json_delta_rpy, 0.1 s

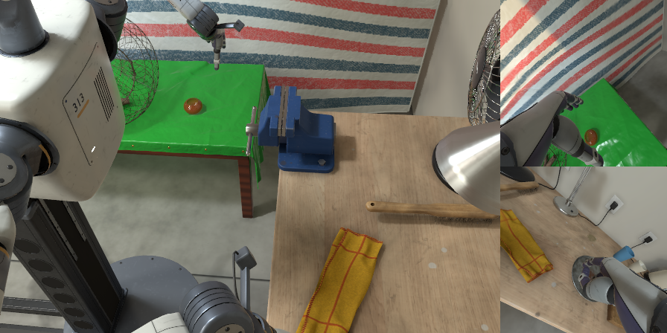R 520 -359 525, -1 -1 -100, 100 0 -1, 0, tips 33 78 95, 29 110 121, 5 40 64, -10 37 59, -22 37 54. L 196 696 309, 0 0 -100, 2 -100 0, 96, tips 16 12 123, 21 -106 124, 4 -106 125, -12 -107 121, -28 -103 103. Base. Camera 508 -594 1252, -12 65 -75, 99 13 -4

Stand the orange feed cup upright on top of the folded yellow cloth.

{"left": {"position": {"x": -17.0, "y": 7.1, "z": -20.7}, "rotation": {"roll": -0.1, "pitch": 0.0, "yaw": 1.8}}}
